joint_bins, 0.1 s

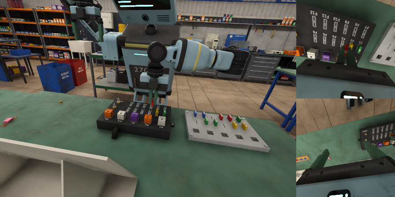R joints 20 136 43 115 -37 91 -132, 350 -253 335, 0 0 -100, 0 100 0, 110. L joints 122 26 -86 106 -85 95 -100, 459 78 105, -1 1 -100, 0 100 1, 8. Torso joints 383. Base. Camera 969 127 371, -89 -12 -44, -17 98 6

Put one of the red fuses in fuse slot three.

128 128 128 128 128 128 128 255 126 127 127 127 126 127 128 0 128 128 128 128
